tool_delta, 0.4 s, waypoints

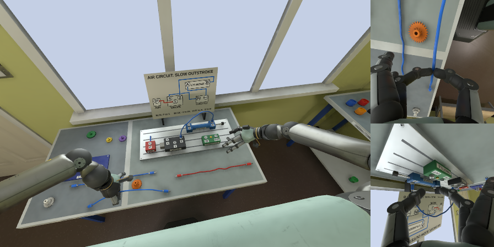R 262 720 480, -65 67 36, -49 0 -87, 29, tips 0 -24 144, 23 103 129, 0 23 146, -23 100 131. L -310 747 180, -1 100 2, 26 2 -97, 0, tips 0 11 129, 23 -82 143, 0 -7 131, -23 -82 143. Base. Camera 845, 0 79 62, 100 0 0

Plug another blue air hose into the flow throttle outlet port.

R500500500500500500501t500500500i500499500m500500500r500503497 L567459367522505538499t500497498i500500500m500507496r500500500 B500500500
